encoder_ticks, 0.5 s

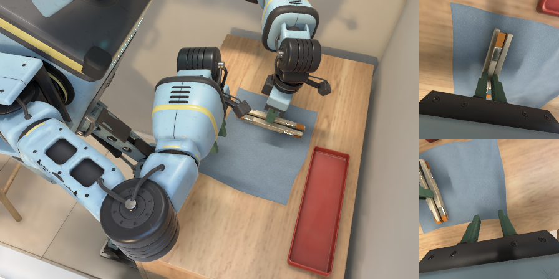R joints 123 31 -85 127 86 -96 102, 403 -96 80, 17 -2 -98, -12 -99 0, 40. L joints 119 17 -88 85 -83 96 63, 504 48 33, -17 2 -99, -12 -99 -1, 11. Torso joints 361. Base. Camera 537 -609 771, -17 58 -79, 96 27 -1
3450,2403,1086,3497,3031,952,3213,40,3396,2237,1046,3020,1099,3140,2762,11,361,0,0,2048

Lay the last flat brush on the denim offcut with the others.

3450,2403,1086,3497,3031,952,3213,40,3396,2237,1045,3020,1098,3140,2761,23,361,0,0,2048
